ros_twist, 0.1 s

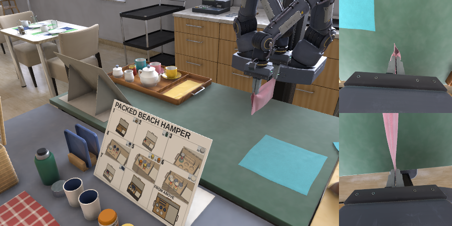R 308 96 160, 1 0 -100, -2 -100 0, 2. L 513 91 159, 0 0 -100, -3 -100 0, 2. Base. Camera 1598 505 711, -66 -56 -51, -63 77 -3

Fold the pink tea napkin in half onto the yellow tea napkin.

right_twist: {linear: {x: 0.001, y: 0.010, z: -0.001}, angular: {x: 0.00, y: 0.00, z: 0.00}}
right_gripper: {position: 0.000}
left_twist: {linear: {x: 0.001, y: 0.010, z: -0.002}, angular: {x: 0.00, y: 0.00, z: 0.00}}
left_gripper: {position: 0.002}
cmd_vel: {linear: {x: 0.004, y: -0.320}, angular: {z: -0.01}}
